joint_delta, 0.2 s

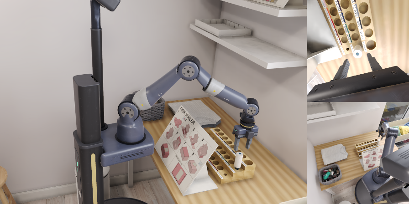R joints 39 53 59 0 69 59, 506 -354 194, -1 1 -100, 99 -14 -1, 56. Torso joints 534. Base. Camera -482 -1271 1034, 42 80 -44, 89 -45 4

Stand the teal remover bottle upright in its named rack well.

R486484519500495512500 B500500500
